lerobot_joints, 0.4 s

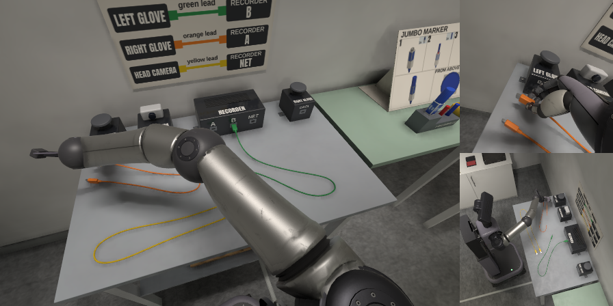R joints 98 -9 61 52 71 51 -65, 655 158 71, 22 40 -89, 87 -48 0, 4, tips 12 32 104, 20 48 105, 4 49 105, -8 36 47. Torso joints 680. Base. Head -26 50. Camera 121 -35 569, 58 -29 -76, -44 -90 0
{"j1.pos": 98.5, "j2.pos": -9.0, "j3.pos": 61.1, "j4.pos": 51.8, "j5.pos": 71.0, "j6.pos": 51.5, "j7.pos": -64.7, "grip.pos": 5, "thumb_x.pos": 12.4, "thumb_y.pos": 31.7, "thumb_z.pos": 104.4, "index_x.pos": 20.0, "index_y.pos": 48.5, "index_z.pos": 105.0, "middle_x.pos": 4.3, "middle_y.pos": 48.6, "middle_z.pos": 104.5, "ring_x.pos": -8.4, "ring_y.pos": 35.5, "ring_z.pos": 46.6, "t1.pos": 680.0, "forward.pos": 0.0, "left.pos": 0.0, "turn_left.pos": 0.0, "pan.pos": -26.3, "tilt.pos": 49.7}

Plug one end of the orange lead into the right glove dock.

{"j1.pos": 98.8, "j2.pos": -8.5, "j3.pos": 61.1, "j4.pos": 52.7, "j5.pos": 70.8, "j6.pos": 51.5, "j7.pos": -64.2, "grip.pos": 0, "thumb_x.pos": 13.8, "thumb_y.pos": 48.5, "thumb_z.pos": 98.0, "index_x.pos": 18.3, "index_y.pos": 39.9, "index_z.pos": 101.7, "middle_x.pos": 4.7, "middle_y.pos": 41.7, "middle_z.pos": 101.3, "ring_x.pos": -8.3, "ring_y.pos": 35.1, "ring_z.pos": 46.9, "t1.pos": 680.0, "forward.pos": -3.1, "left.pos": -11.0, "turn_left.pos": 0.0, "pan.pos": -26.2, "tilt.pos": 49.7}
